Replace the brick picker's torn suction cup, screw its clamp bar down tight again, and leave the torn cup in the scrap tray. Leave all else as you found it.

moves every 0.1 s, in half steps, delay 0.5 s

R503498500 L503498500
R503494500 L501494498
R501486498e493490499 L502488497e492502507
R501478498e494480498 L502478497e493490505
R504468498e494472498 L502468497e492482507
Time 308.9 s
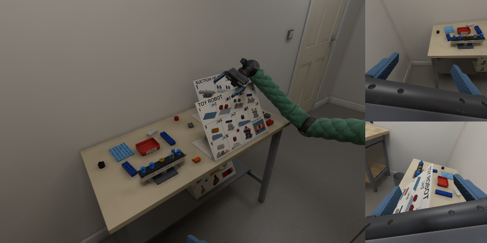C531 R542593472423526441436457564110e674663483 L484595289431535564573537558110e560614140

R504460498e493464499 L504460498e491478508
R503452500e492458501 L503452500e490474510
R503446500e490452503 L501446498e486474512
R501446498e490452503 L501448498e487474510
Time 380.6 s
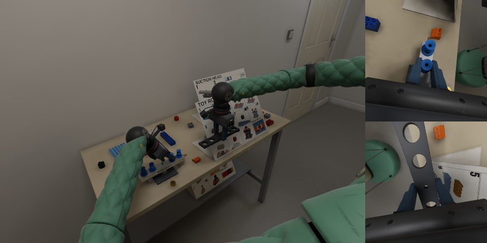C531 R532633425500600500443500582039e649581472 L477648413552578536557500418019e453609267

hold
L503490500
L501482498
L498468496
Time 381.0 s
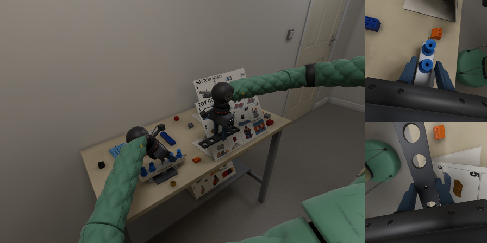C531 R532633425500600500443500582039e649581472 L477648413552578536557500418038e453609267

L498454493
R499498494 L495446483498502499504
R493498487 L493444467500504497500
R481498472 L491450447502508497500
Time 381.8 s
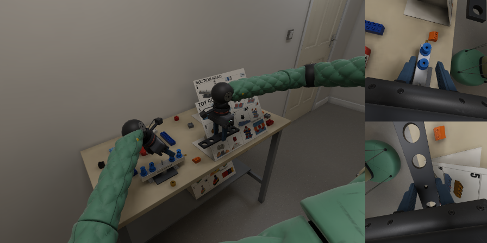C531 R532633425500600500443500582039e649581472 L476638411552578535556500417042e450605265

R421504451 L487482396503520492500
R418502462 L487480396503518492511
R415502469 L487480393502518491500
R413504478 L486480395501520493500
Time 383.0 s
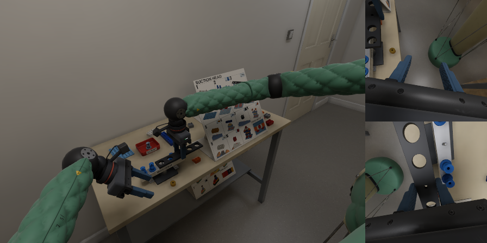C531 R487637403501600500443501582039e601585456 L465623351572567518524500403060e449580217

R493508502 L503496500
R503506500
hold
hold
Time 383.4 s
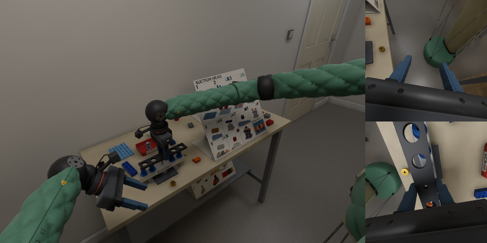C531 R468640404501600500443500582039e588584449 L463622340575564514518500402060e450574209

R501496498
hold
hold
R504498501
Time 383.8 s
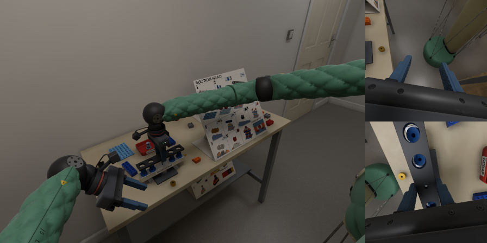C531 R466642405500600500443500582039e586584447 L463621339575564513518500402060e450573209

R504502501
R503504500
R501508498
R503510500
R503512500e492520484
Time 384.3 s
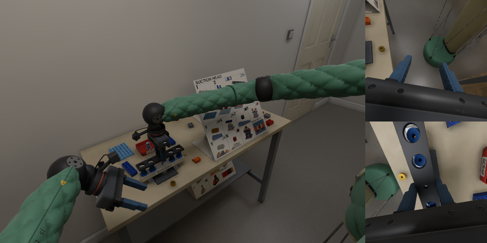C531 R465642405500600500443500582039e586584447 L463622339575564513518500402060e450574209

R503514500e492518484
R503516500
R503518500
R503518500
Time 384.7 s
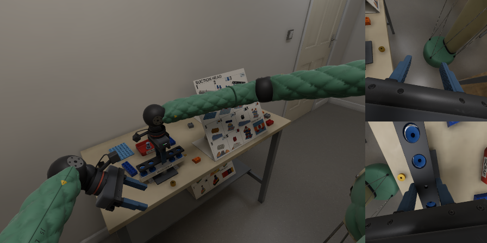C531 R466644405500600500443500582039e586585446 L463621339575564513517500402060e450574209

R503512500
R503504500
R503500500
hold
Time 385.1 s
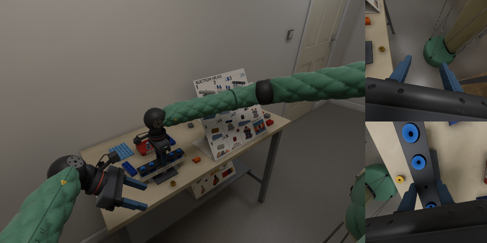C531 R465648405500600500443500582039e586588445 L463621339575564513517500402060e450573209

hold
R503496500499500502514
R503496500499500502513
R503498500
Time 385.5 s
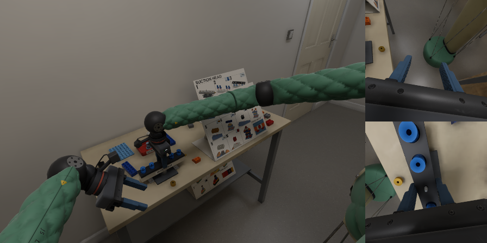C531 R466651405500600500443500582039e586589445 L463622339575564513518500402060e450573209

hold
R503492500
R503482500
R503470500
R504458498
R507452495500496500500
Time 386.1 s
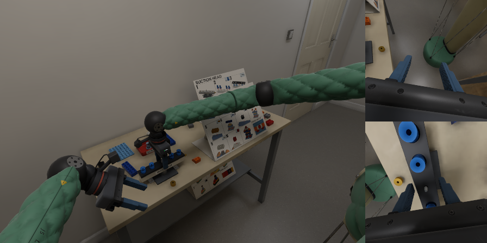C531 R466651405500600500443500582052e586589445 L463622339575564513518500402060e450573209

R510452490500490500500
R512458484500482500496
R517474478500476500500
R522488472500470500500
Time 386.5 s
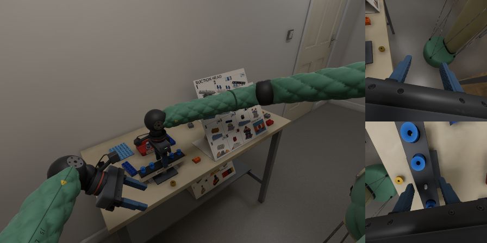C531 R465648405500600500443500582052e586588445 L463621339575564513518500402060e450573209

R525494468500466500500
R525496468500464500500
R525498471500464500500
R524502473500464500494
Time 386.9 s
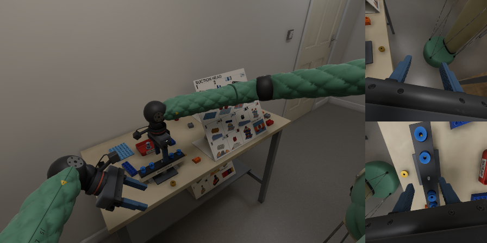C531 R467639403499600500437500577051e586583448 L463621339575564513517500402060e450573209

R520510475500464500500
R516520480500464500500
R512530484500464500500
R510538490500464500500e493520487
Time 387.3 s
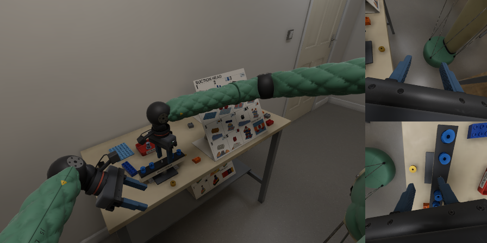C531 R471638397499600500420500560048e587582449 L463621339575564513518500402060e450573209

R508542493500464500500
R508542493500466500500
R508536493500470500500
R507526495500478500500
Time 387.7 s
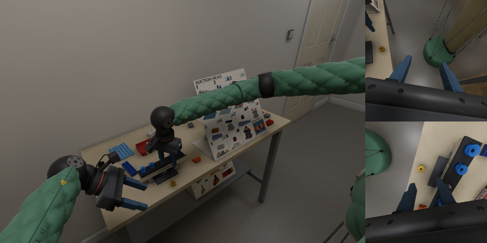C531 R475641391499600500406499535042e588581450 L463621339575564513518500402060e450573209

R505518497500484500500
R504508498500490500500
hold
hold
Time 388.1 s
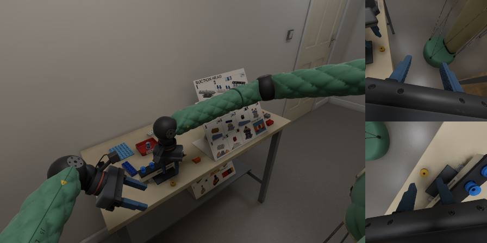C531 R476650390500600500400500509042e588584449 L463621340575564513518500402060e450574209

hold
hold
R503506500499500502496
R503516500
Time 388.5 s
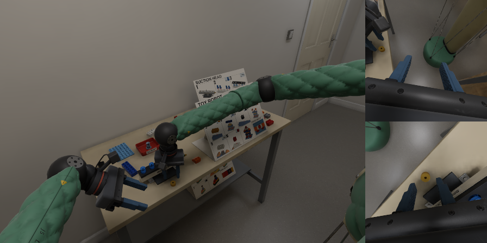C531 R477655389500600500400500496042e588585448 L463621339575564513517500402060e450574209

R506528499
R504534498
R503534500
R503526500
R503518500
R503510500
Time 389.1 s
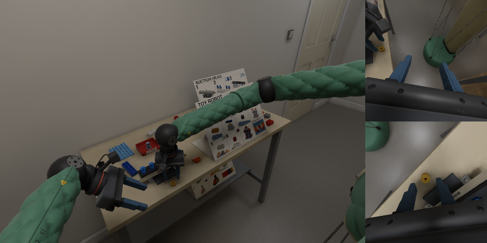C531 R477657389500600499400500496038e589586448 L463621339575564513518500402060e450574209

R503502500
hold
R503496500500500500462
hold
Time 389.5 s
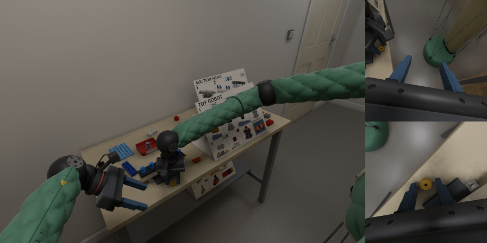C531 R477664389500600500400500496038e589590446 L463622339575564513518500402060e450574209

hold
R503498500
R503496500
R503486500
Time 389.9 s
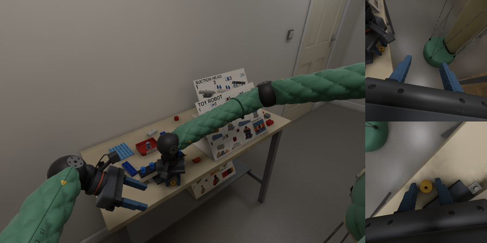C531 R477666389500600500400500496038e589590446 L463621339575564513518500402060e450574209

R503474500
R503460500
R503450500
R503456500
R503468500
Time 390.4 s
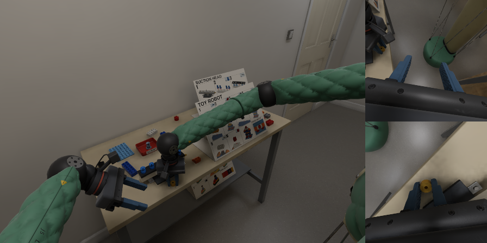C531 R477666389500600499400500496023e589590446 L463621339575564513518500402060e450574209

R503484500
R503494500
hold
hold
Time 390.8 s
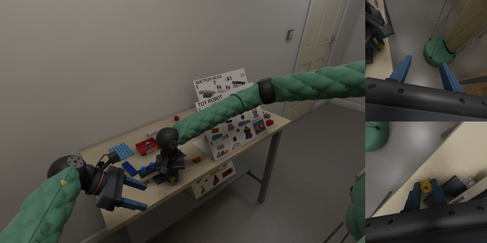C531 R477660389500600500400500496023e589587448 L463621339575564513518500402060e450574209

R503490500500496500500
R502482501500490500500
R500472503500484500500
R499462504500476500500
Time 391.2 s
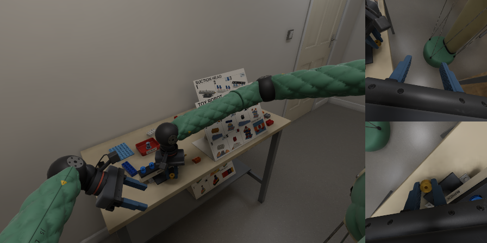C531 R477655389500600500400500496023e589585449 L463622339575564513518500402060e450574209

R498452506500470500500
R497448508500466500500
R494450511500464500500
R493456512500464500500e484478498
R488466519500464500500
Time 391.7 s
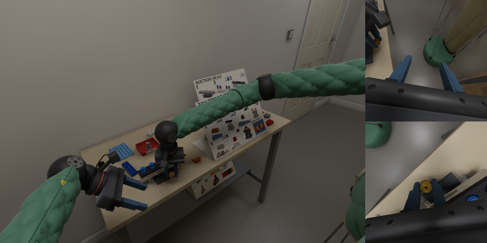C531 R477652389500600499401500489023e588583449 L463621339575564513518500402060e450574209

R486478525500464500500
R482488529500464500500
R480494532502464501500
R480496532502464501500
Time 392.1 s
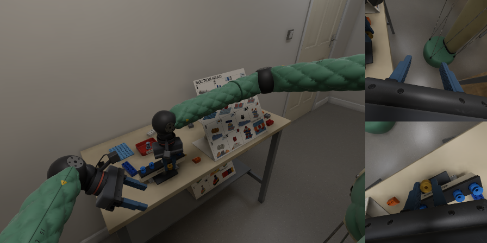C531 R476642391500600499406500465023e587575451 L463621339575564513518500402060e450574209

R481498531500464500500
R483504528500464500500
R487510520502464501500
R492514514502468501500
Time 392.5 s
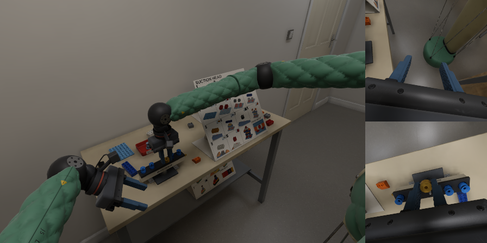C531 R472638396500600499420500440023e586571452 L463621339575564513518500402060e450574209

R497516508500474500500
R499514504499480502500
R503510500499488502500
R503504500500494500500
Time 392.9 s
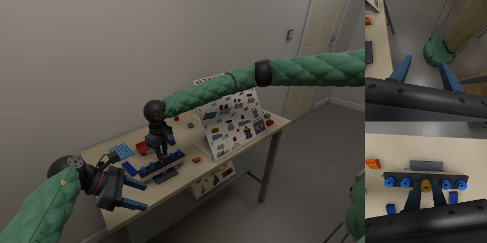C531 R467638403501600500439500421023e584568452 L463621339575564513517500402060e450574209

hold
hold
hold
R506500499
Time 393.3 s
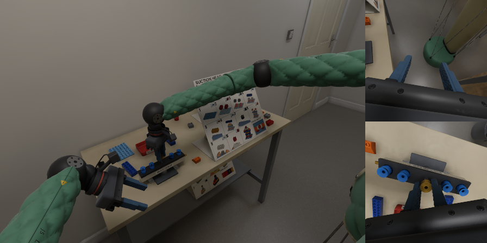C531 R466642405500600500457500410023e583568451 L463622339575564513517500402060e450574209

R506504499502502501500
R504506501502516501500
R503506500500530500500
R504506498500536500500
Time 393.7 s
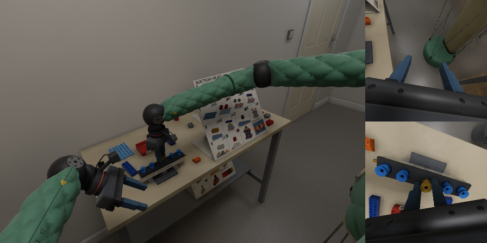C531 R465643405500600500459500409023e583569451 L463621339575564513517500402060e450574209

R504504498500536500500
R503504500500536500500
R503506500500534500500
R503502500499522502500
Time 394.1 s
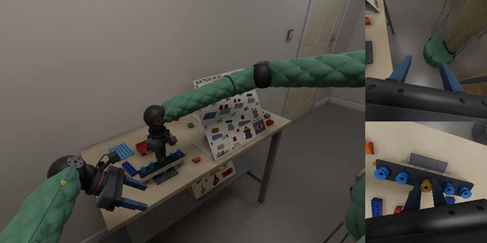C531 R466645405500600501455500411023e583569451 L463621339575564513518500402060e450574209

hold
hold
R503500500500544500500e490522484
R503500500500588500500
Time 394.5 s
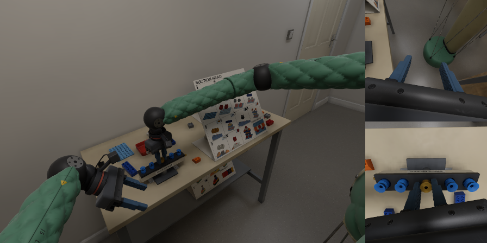C531 R466647405500600500430501429023e583572450 L463622339575564513518500402060e450574209

R503500500500602500500
R503500500500604500500
R503500500500604500500e496536482
R503500500500604500500
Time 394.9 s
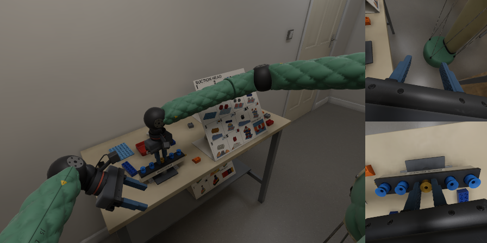C531 R466647405500600500425500433023e583573450 L463621339575564513518500402060e450574209

R503500500500606500500
R503500500500606500500
R503500500500604500500e496538476
R503500500500604500500
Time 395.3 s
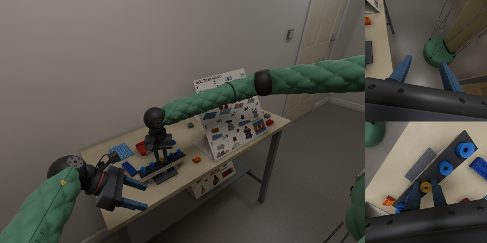C531 R466647405500600500400500498023e584578449 L463622339575564513518500402060e450574209

R504500498500604500500
R504500498500604500500
R504500498500606500500
R504500498500606500500e495544471
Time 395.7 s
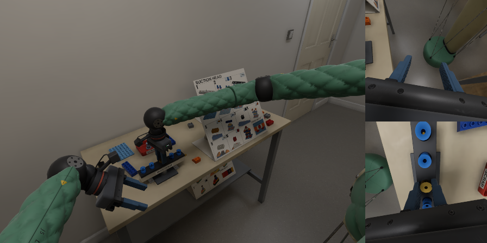C531 R466647405500600500436500577023e586584447 L463621339575564513518500402060e450574209

R504500498500604500500
R504500498500606500500
R504500498500604500500
R504500498500606500500e492544461
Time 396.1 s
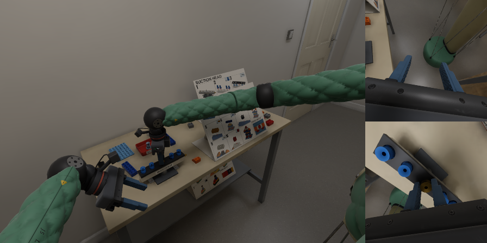C531 R466647405500600500510500600023e587591444 L463622340575564513518500402060e450573209

R504500498500604500500
R504500498500606500500
R504500498500608500500
R504500498500604500500
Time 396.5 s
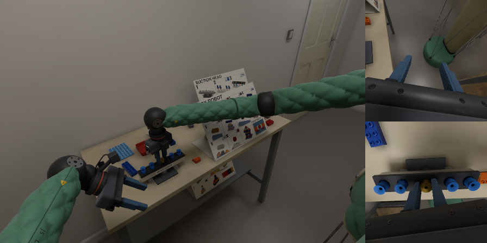C531 R466647405500600500577500563023e588600440 L463621339575564513518500402060e450574209

R504500498499606502500e490544451
R504500498499596502500
R503500500497560500500
R503500500497522500500
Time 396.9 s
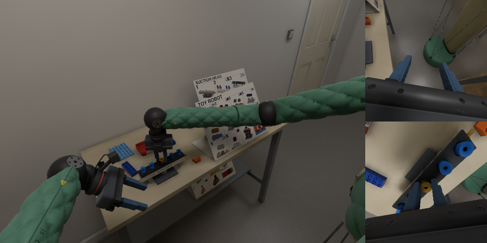C531 R466647405500600500600500490023e589609433 L463621339575564513518500402060e450573209

R503500500500504500500
hold
R503500500500500500515
R503500500500500500509
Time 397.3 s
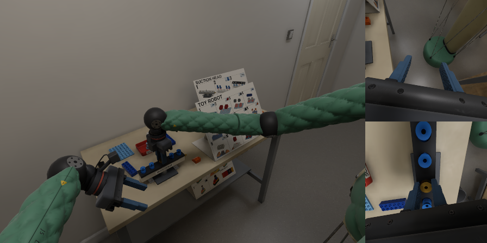C531 R466647405500600501572500430023e589618425 L463622339575564513518500402060e450574209

hold
hold
R504496501500492500500
R504496501500456500500
